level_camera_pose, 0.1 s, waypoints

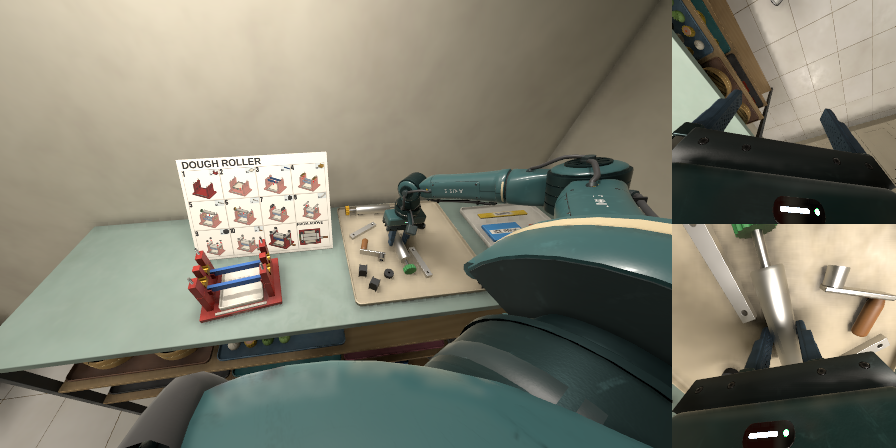R 199 537 490, -1 100 0, -99 -1 -14, 33. L -486 309 -89, 0 100 0, -48 0 -88, 110. Base. Head -31 43. Camera 562, 0 69 73, 100 0 0
R550634372499600500401499486033 L379577228500600500452500412110 B500500500 E500500

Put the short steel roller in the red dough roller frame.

R550634372500600500401500486000 L379577228500600500451500413110 E504500
